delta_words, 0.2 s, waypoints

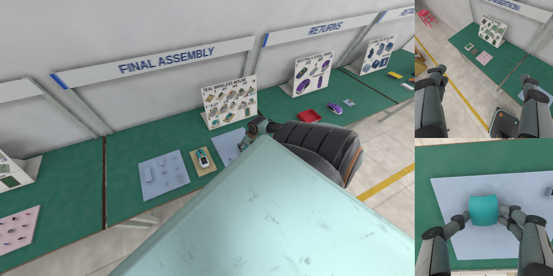R 252 783 455, 0 100 1, -92 0 -38, 47, tips 0 -32 145, 12 33 146, -12 31 146. L -450 113 -134, -70 68 22, 41 14 90, 126, tips 0 75 145, 12 -74 147, -12 -74 147. Base. Head -42 56. Camera 814, 0 83 56, 100 0 0

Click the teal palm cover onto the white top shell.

R left 28 up 22 near 10 tipaway 1 tipleft 1 close 15t500505499i500496499m500497499 L right 0 tipaway 0 B500500500
